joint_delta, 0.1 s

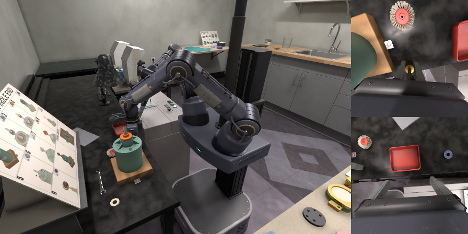R joints 103 44 101 134 -82 56 40, 359 -336 864, 42 0 -91, 0 -100 0, 110. L joints -40 62 1 79 -20 55 34, 436 -132 802, 0 1 -100, -35 -94 0, 22. Torso joints 440. Base. Camera 609 622 1366, -41 -77 -49, -88 48 0

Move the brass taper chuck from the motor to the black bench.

L503519495506496470504478 B500500500
